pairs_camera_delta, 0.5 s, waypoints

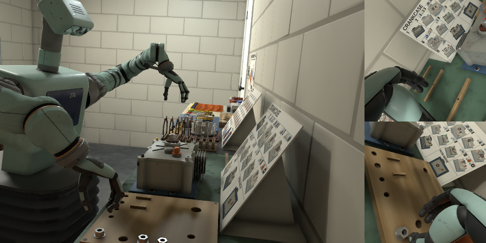R -167 170 657, -6 98 18, 92 -1 39, 27, tips 13 19 104, 18 59 105, 3 59 105. L -31 -90 1293, -6 98 18, -89 -13 44, 66, tips 13 0 105, 20 -79 106, 5 -78 105. Camera 1241, 6 -98 -18

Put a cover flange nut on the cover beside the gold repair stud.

R: position x=-4 y=+48 z=+10 rotation rx=-0.2 ry=-0.3 rz=-0.4 thumb thumb_x=+0 thumb_y=+0 thumb_z=+0 index index_x=+0 index_y=-1 index_z=+0 middle middle_x=+0 middle_y=-1 middle_z=+0 | L: position x=+0 y=+0 z=+0 grip=+1 thumb thumb_x=+0 thumb_y=+0 thumb_z=+0 index index_x=+0 index_y=+0 index_z=+0 middle middle_x=+1 middle_y=+0 middle_z=+0
